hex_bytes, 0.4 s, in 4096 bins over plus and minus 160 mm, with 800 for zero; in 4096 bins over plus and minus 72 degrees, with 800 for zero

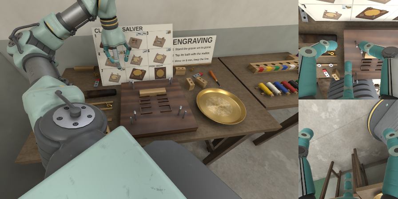R 486 322 -311, 0 100 0, -68 0 74, 142, tips 0 -82 147, 71 41 147, -71 41 147. L -138 309 502, 2 100 5, 79 -5 62, 53, tips 0 34 146, 30 -17 146, -30 -17 147. Base. Head 47 49. Camera 1289, 0 75 66, 100 0 0

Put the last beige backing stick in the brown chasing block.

800800800800800800000800800800800800800800800800B306BC80E8698053D3A14800800800800800800800800800800800800800800
